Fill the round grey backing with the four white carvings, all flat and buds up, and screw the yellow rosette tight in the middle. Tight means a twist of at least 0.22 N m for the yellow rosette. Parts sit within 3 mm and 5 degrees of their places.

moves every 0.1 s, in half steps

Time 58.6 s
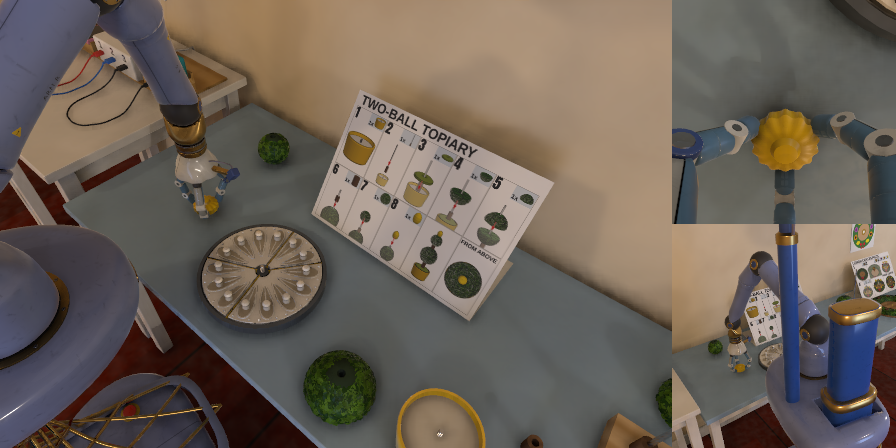C548 R432678426500600500421500439048t500470646i528516646m473516646e429546384

R497474501
R500486500
hold
R500498500
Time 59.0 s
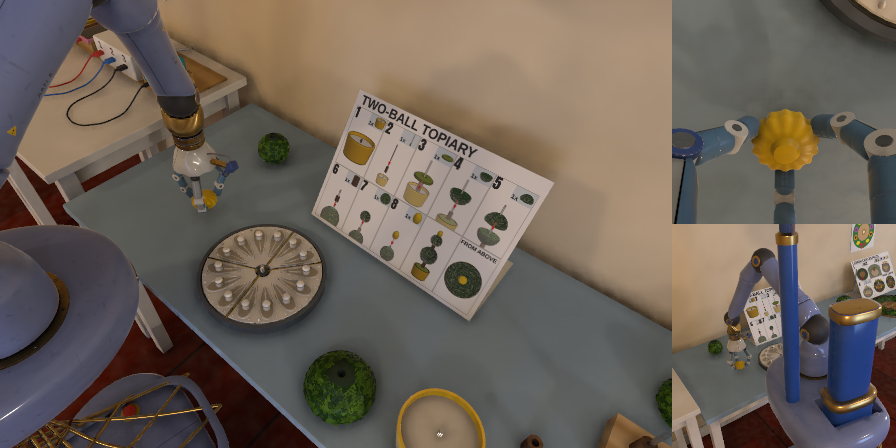C548 R432675426500600500421500439048t500469646i528516646m473516646e428543382

hold
hold
hold
R500488500
R501476498
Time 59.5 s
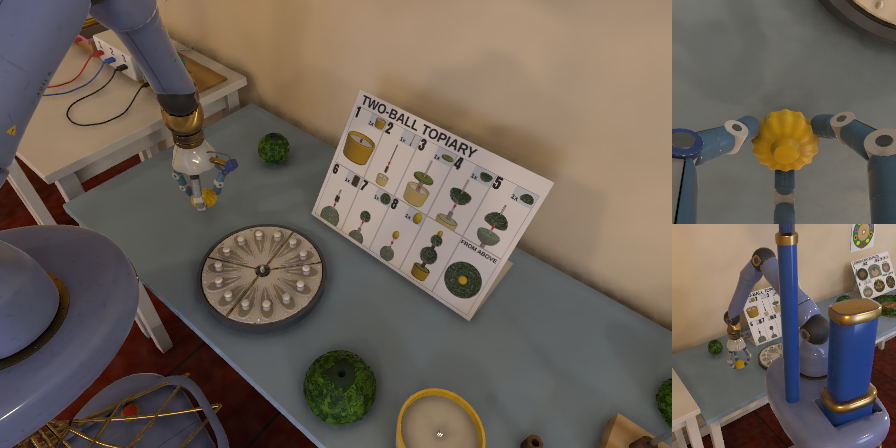C548 R432673426500600500421500439048t500469646i528516646m473516646e428543382

R507472490
R516476479500498500500
R530486463500496500500
R542494447500492500500
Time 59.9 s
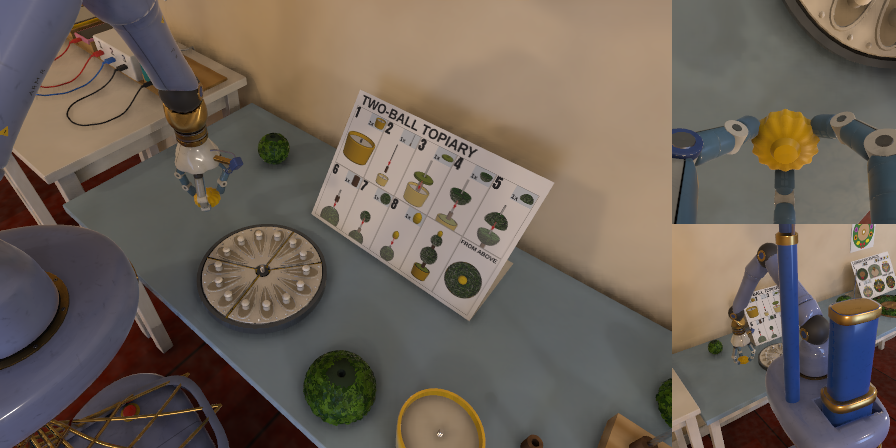C548 R437669420500600500422500437048t500469646i528517646m473516646e430539376

R557498429500490500500
R565500415500488500500
R570500409497488501500
R574500406497488501500e537492438
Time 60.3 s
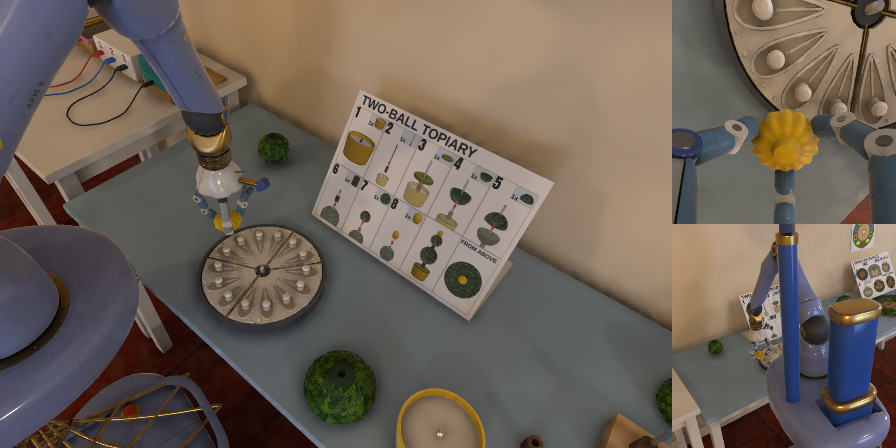C548 R451669402500600500428500430048t500469646i528517646m473516646e438536365

R571500407500488500500e533492438
R567500412500488500500e536496431
R559500424498488499500e540504428
R550500439498492499500e535508433
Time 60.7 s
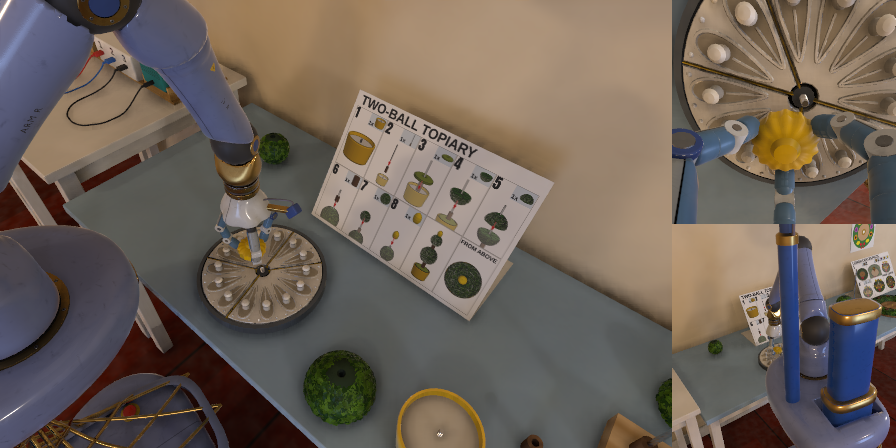C548 R465669385500600500435500424048t500469646i528517646m473516646e447535350

R532502460500494500500e526508453
R520506476e517510473
R509512489e514512489
R503516497e512512499
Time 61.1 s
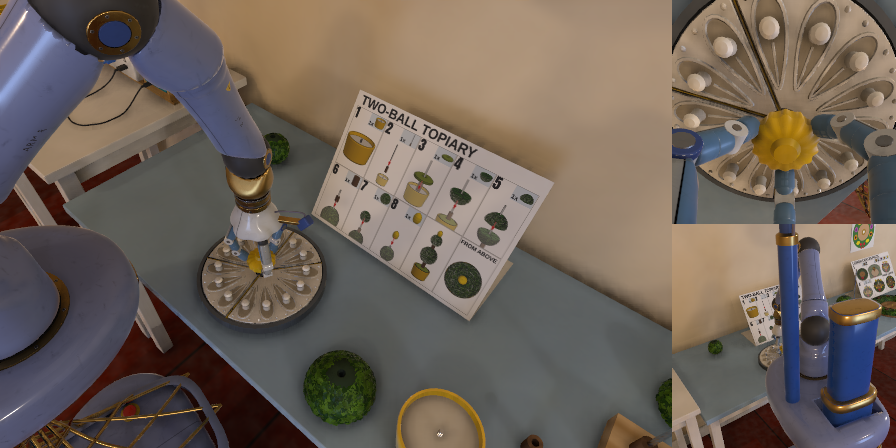C548 R469671380500600500436500423048t500469646i528517646m473516646e451538343

Re507508503
hold
Rt500516494i480487491m520488491
hold
R500500500
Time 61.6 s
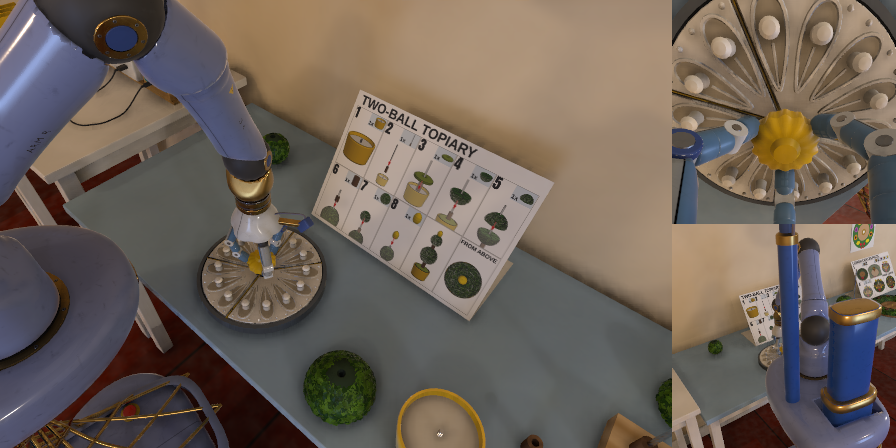C548 R469672381500600500436500423048t500469646i529516646m473516646e452539343

R498504499
R497508501
R499510502
R500508500
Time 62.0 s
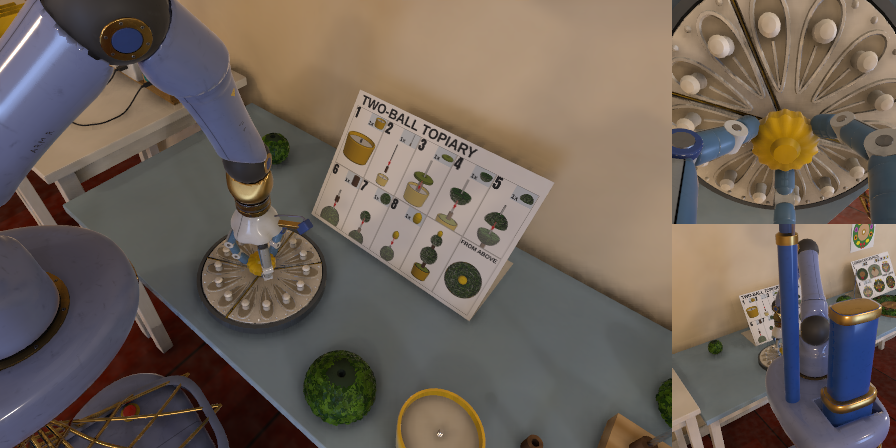C548 R469674381500600500436500423048t500469646i529516646m473516646e453540344

R500508500
R500510500
R500510500
R500510500
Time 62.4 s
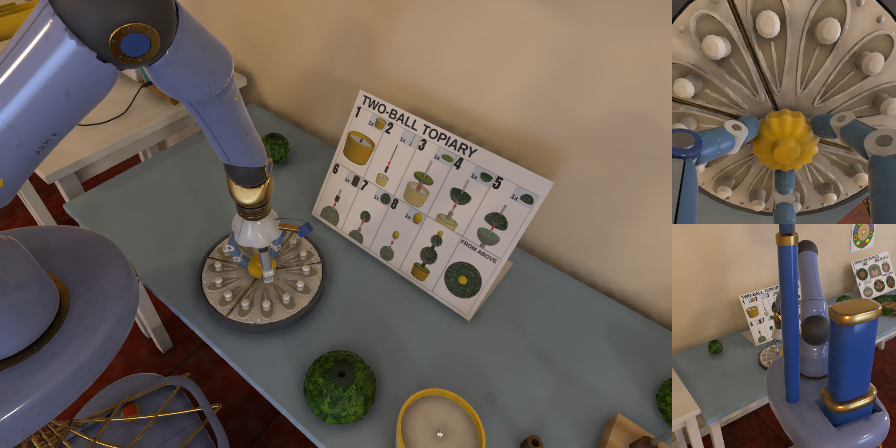C548 R469676381500600500436500423048t500469646i529516646m473516646e454541345

R500508500
R500504500
R500502500
hold
hold
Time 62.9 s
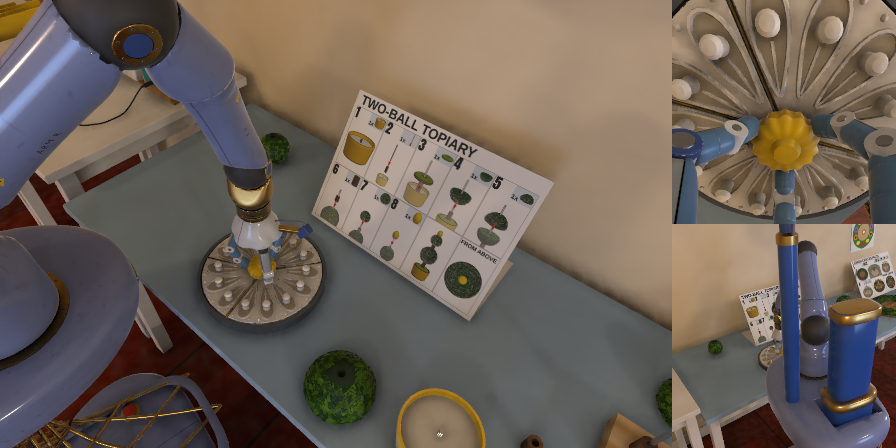C548 R469677381500600500436500423048t500470646i528516646m473517646e454542346

R500502500500524500500
R500502500500550500500
R498502499500580500500
R498502499500602500500
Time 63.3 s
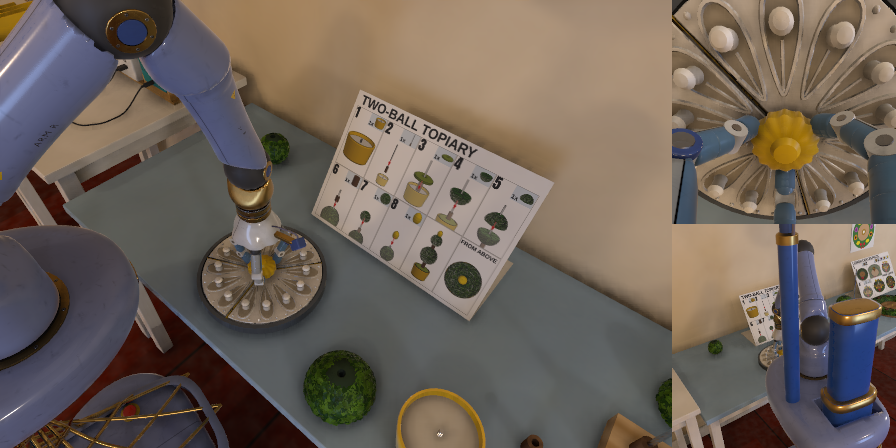C548 R469677381500600500409500458048t500469646i529516646m473517646e452541349

R498500499500612500500
R498500499500616500500
R497502501500616500500
R497500501500614500500
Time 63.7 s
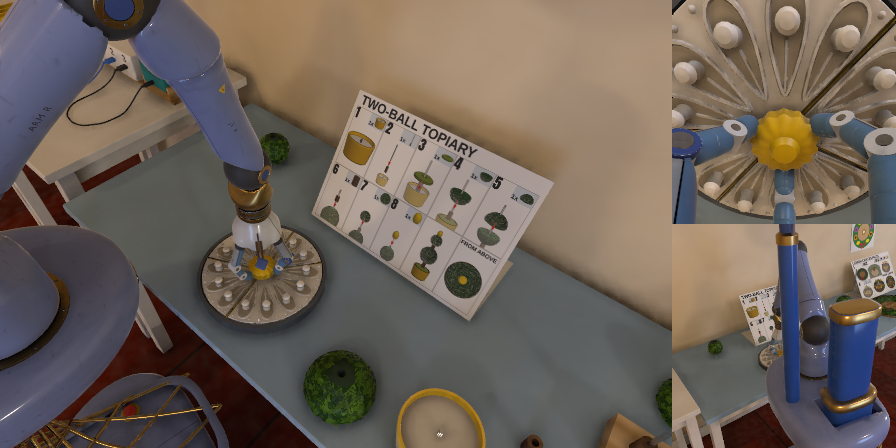C548 R469677381500600501409500541048t500468646i529515646m473516646e448539355

R497500501500614500500
R497500501500614500500
R497500501500614500500
R497500503500614500500e479500532
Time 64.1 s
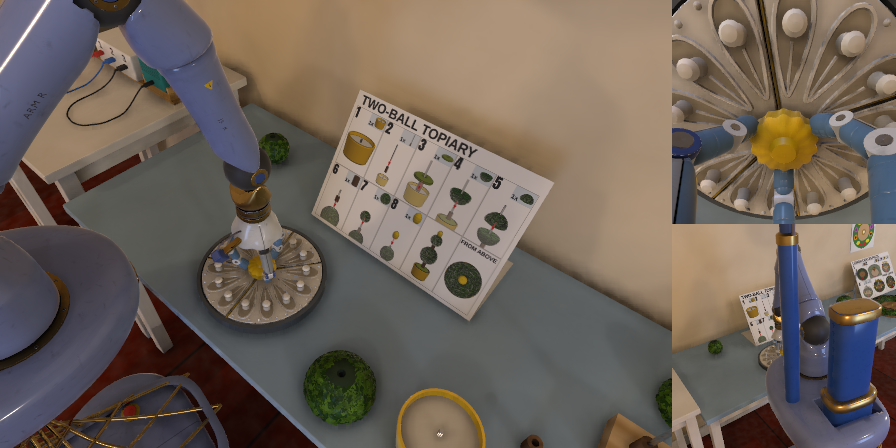C548 R469677380501600500471500596048t500468646i528515646m473515646e444539361

R497500503500614500500
R497500503500612500500
R497500503502612501500
R496500505502614501500
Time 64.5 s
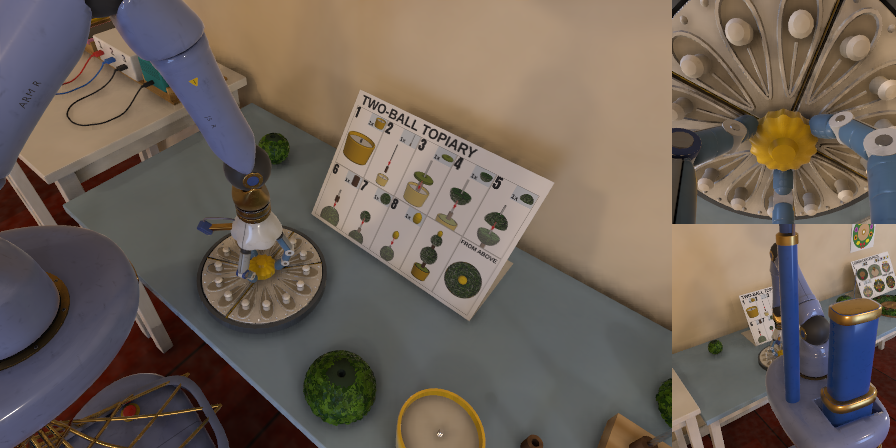C548 R469677380501600500552500585048t500468646i528515646m472515646e440539366

R496500505500612500500e477506536
R496500505500614500500
R496500505502612501500
R497500505502614501500
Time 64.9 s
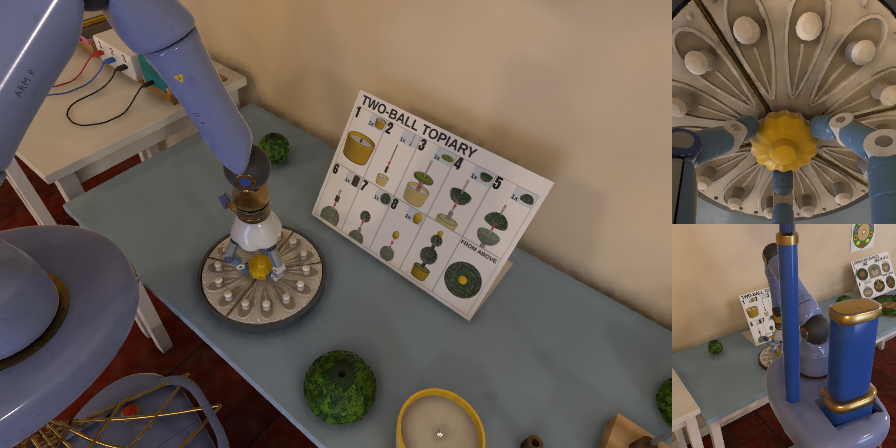C548 R469677380501600500599499517048t500469646i527516646m472515646e435540373

R497500505499614502500
R497500505499614502500t500517494i482487492e468514540
R497500505500612500500
R497500505500614500500
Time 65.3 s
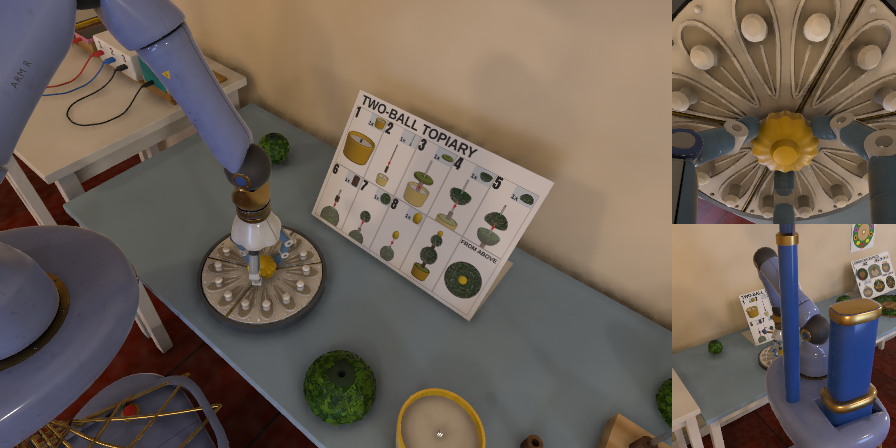C548 R469677380500600500577500437048t500470646i528517646m472517646e430543380

R497500505500614500500
R497500505500612500500
R497500505500614500500
R497500505502614501500e472522533
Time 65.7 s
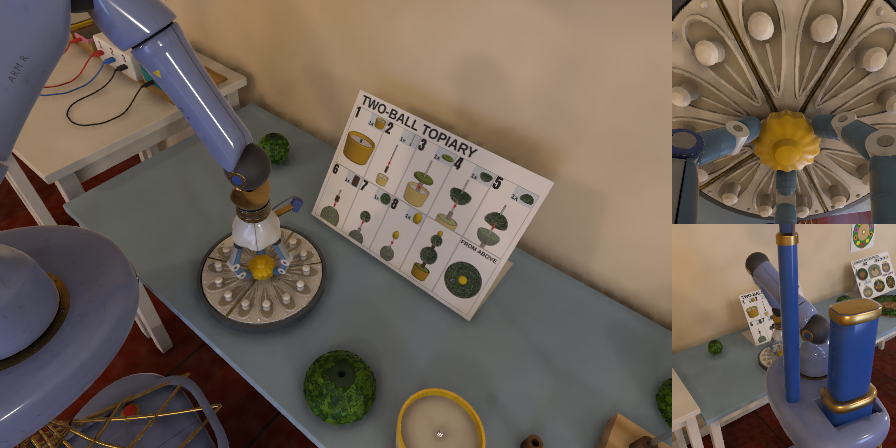C548 R469677380501600500504500400048t500471646i529517646m473518646e424546387

R497500503502614501500
R497500503499614502500m519485491
R496500505499614502500
R496500505501610503500t500512496i483490494m513489494
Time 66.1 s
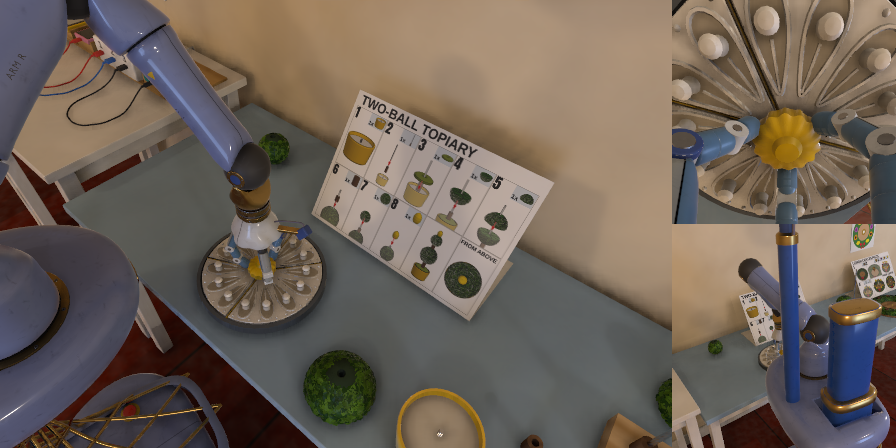C548 R469677380501600500427500431048t500470646i531515646m475518646e419551393

R497500503501592503500t500504499i494497499m504496499
R497500503499568502500t500501500i499501500m499501500e484516515
R496500505500538500500t500500499i500502500m498501500
Rt500500499i500502500m497501500
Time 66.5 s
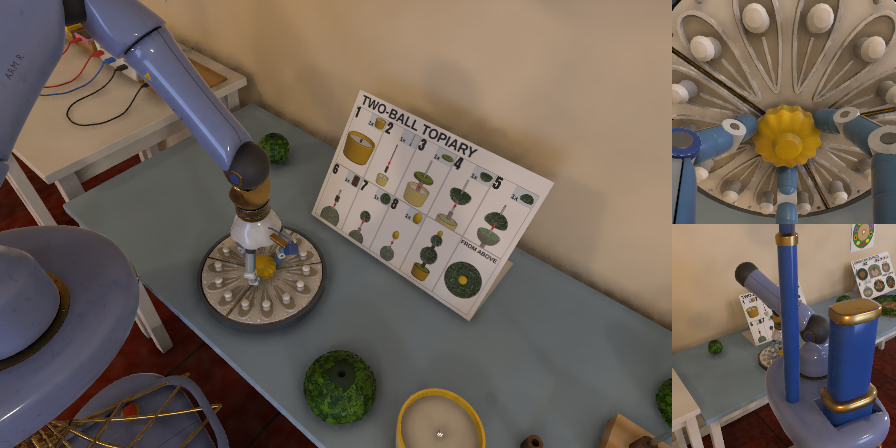C548 R469677381501600500405501468052t500467646i534516647m474518646e416554395

R497502501502502501500t500499500i500502500m497502500
Rt500494500i503503500m494503500
R500500500t500493500i503504500m494502500
Ri503504500m495500500
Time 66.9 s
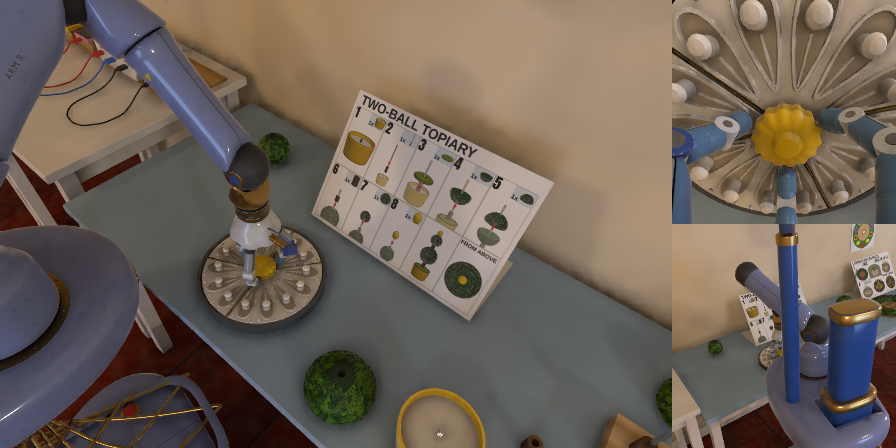C548 R469677381501600501405501468063t500461646i536520647m468521646e416553395

R501500498500496500500t500498500i500501500
R502500496500476500500i498499500
R503498495500452500500
R504498495500422500500
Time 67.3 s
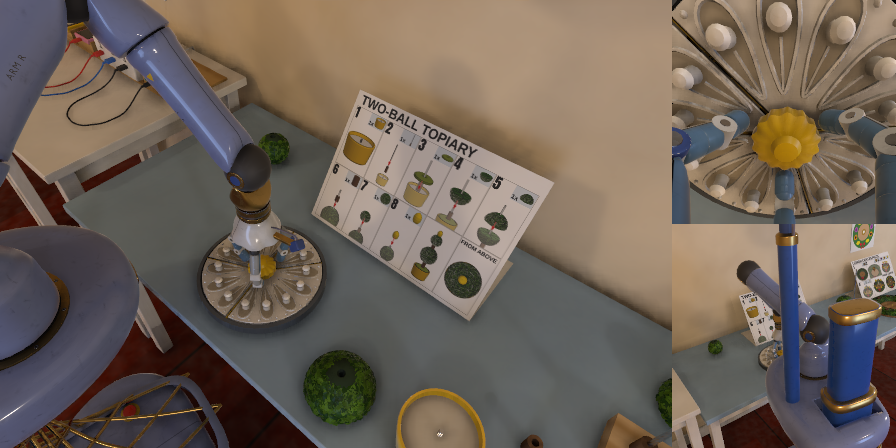C548 R469677380500600500416500445064t500460646i535520647m466520646e418552394

R503500497500398500500e518486484
R502500496501386498500
R498500499501388498500
R500498500501388498500
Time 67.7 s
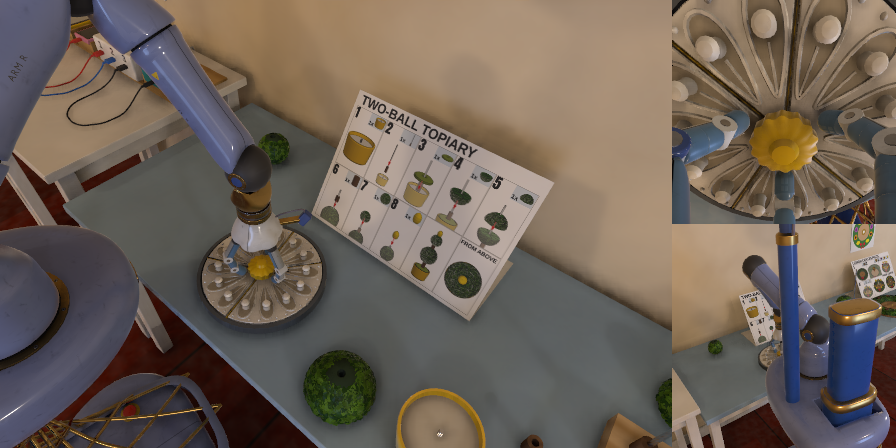C548 R469677380500600500485500401063t500460646i535520647m466520646e422549390

R500498500500388500500
R500500500500386500500
R500500500500388500500e521484474
R500498500500386500500
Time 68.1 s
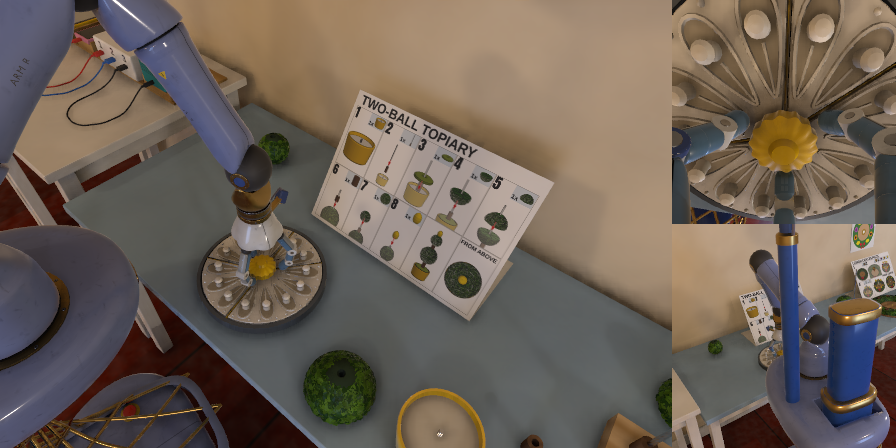C548 R469677380500600500564499424063t500460646i535520647m466520646e427545384

R500498500502386501500
R498500499502388501500
R500500500500388500500
R500500500501386498500
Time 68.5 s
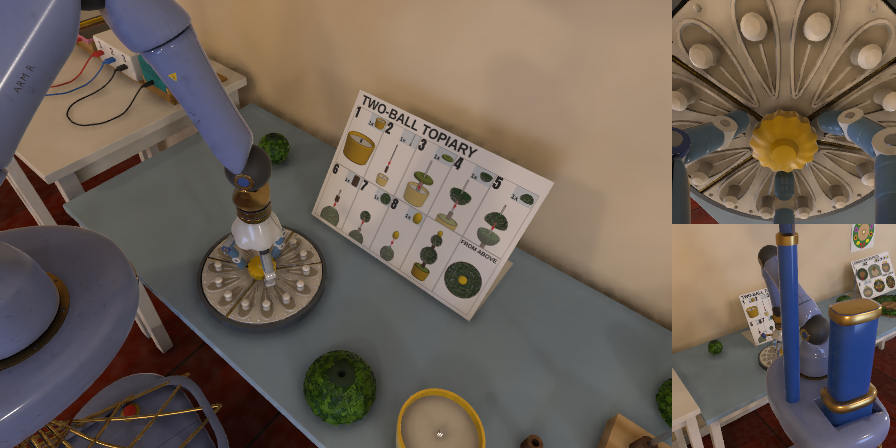C548 R469677380500600500600500498063t500460646i535520647m466520646e433541377

R500498500500388500500
R498498499500388500500
R500500500500388500500
R500500500500388500500
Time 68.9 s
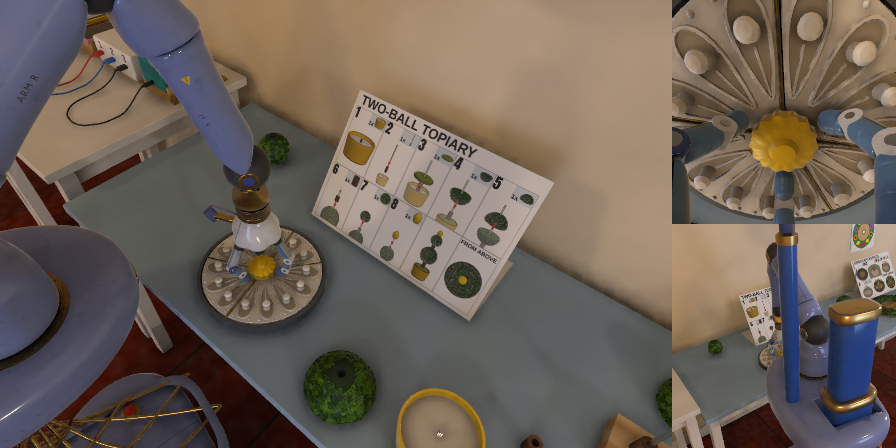C548 R469677380501600500567500574063t500460646i535520647m466520646e438539370

R500500500500388500500e517496477
R500500500500388500500
R500500500499388502500
R500498500499388502500
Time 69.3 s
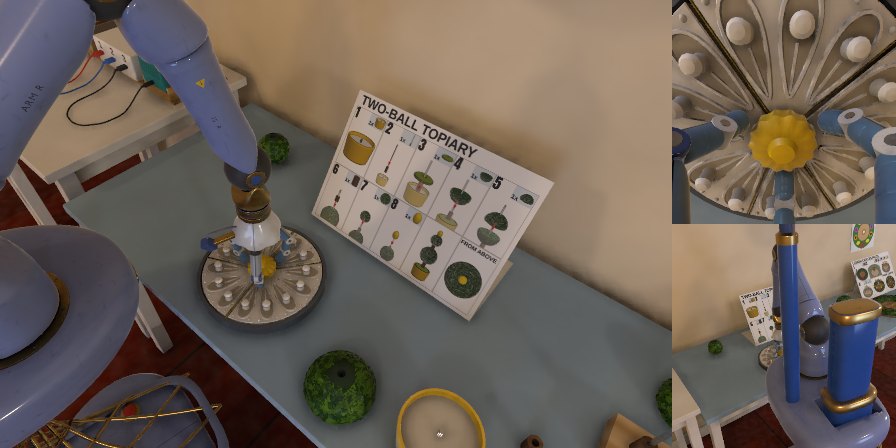C548 R469677380500600500488500599063t500460646i535520647m466520646e442539364

R501498498500388500500
R499500497500388500500
R498500499500390500500
R500500500500388500500
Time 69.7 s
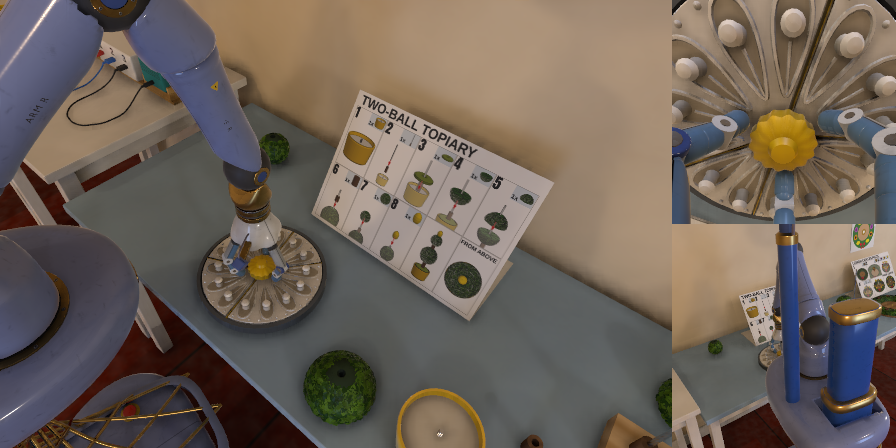C548 R469677380500600500417500556063t500460646i535520647m466520646e446539359

R500500500500388500500
R500500500500388500500e516504474
R500500500499388502500
R500500500499388502500
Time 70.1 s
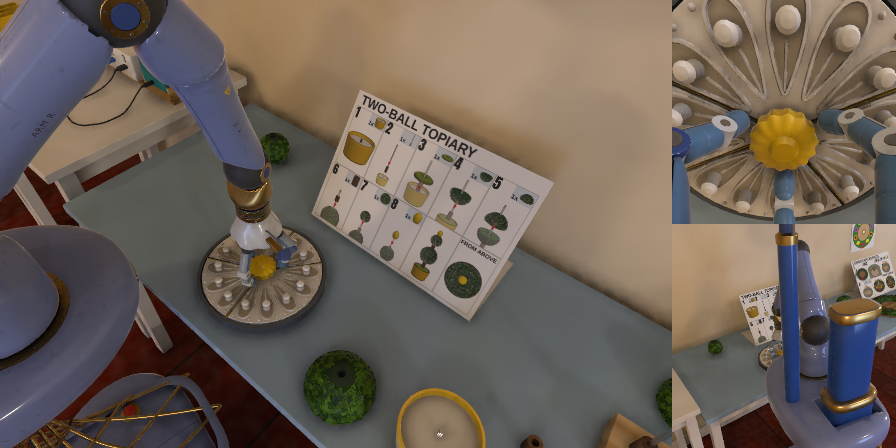C548 R469677381500600500403500475063t500460646i535520647m466520646e450540353

R501500498500390500500t500502500i498499500m502499500
R500500500502410501500t500505500i496498500m503498500
R500498500500432500500i496498500m503498500
R502498501500464500500t500505500i496498500m503497500
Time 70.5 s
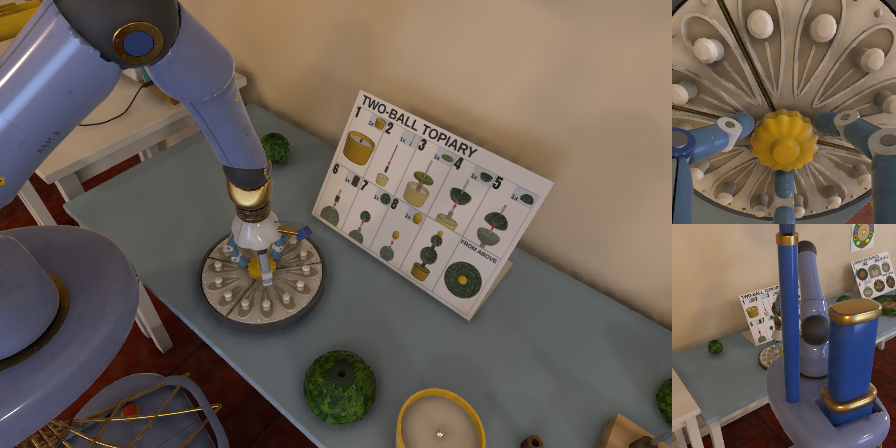C548 R469677381500600500436500423056t500464646i531518647m469518646e454541346

R500500500500488500500t500505500i496498500m503498500
Rt500505500i496498500m504498500
Rt500505500i500499500m501500500
R498500499500506500500t500505498i493496497m507496498
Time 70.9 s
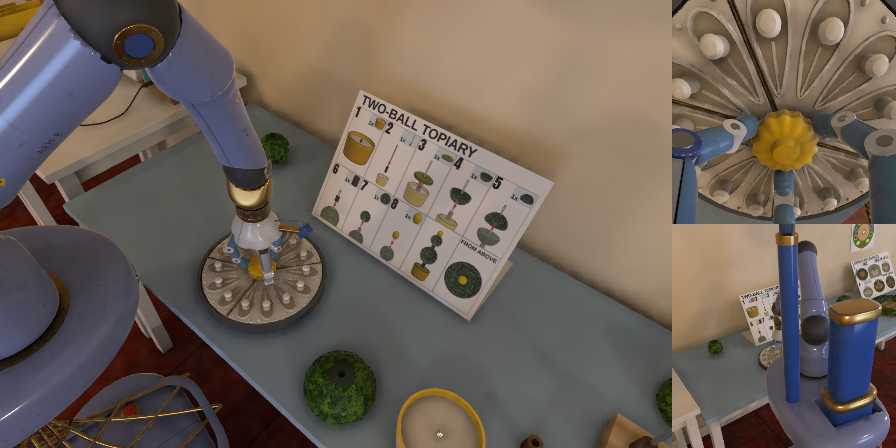C548 R469677381500600500437500422051t500468647i530517647m471517646e454542346

R498500499500526500500t500511496i485491494m514492495e492496512
R498500499500550500500t500516494i478488491m520488492
R500500500500578500500
R501500498500602500500t500516494
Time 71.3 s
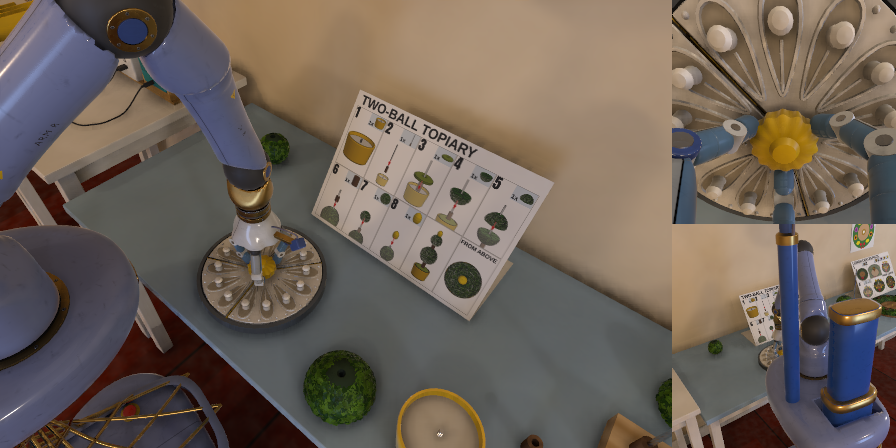C548 R469677381500600500409500459048t500468646i528516646m472516646e452541349

R500498500500612500500
R498498499500612500500e477492536
R498500499500612500500
R500500500500612500500
